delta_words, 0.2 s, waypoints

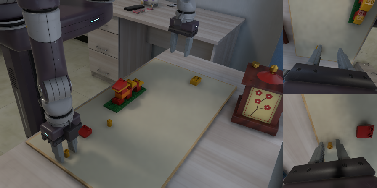R -186 558 503, 0 100 0, 57 0 82, 37. L 169 409 895, 0 100 0, -82 0 57, 49. Base. Camera 583, 3 57 82, 100 -5 0

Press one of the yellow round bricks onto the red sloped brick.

R right 0 tipaway 0 L right 0 tipaway 0
